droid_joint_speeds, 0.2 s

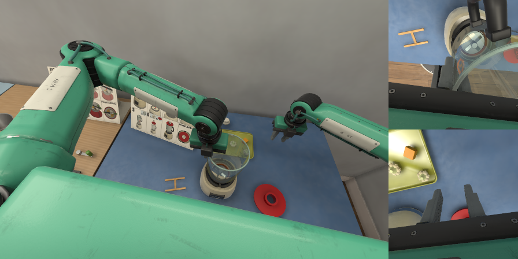R joints 65 52 -80 102 -107 83 -128, 563 -290 981, 0 0 -100, -4 -100 0, 36. L joints 88 22 -99 128 82 -80 -76, 370 12 1076, -1 -5 -100, -3 -100 5, 4. Torso joints 788. Base. Head 12 54. Camera 128 12 1568, 57 12 -82, 20 -98 0

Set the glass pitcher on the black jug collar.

[0.00, 0.00, 0.00, 0.00, 0.00, 0.00, 0.00, 0.67, 0.02, 0.00, -0.01, -0.07, 0.02, 0.01, -0.50, 1.00, 0.000, 0.000, 0.000, 0.00, 0.00, 0.00]
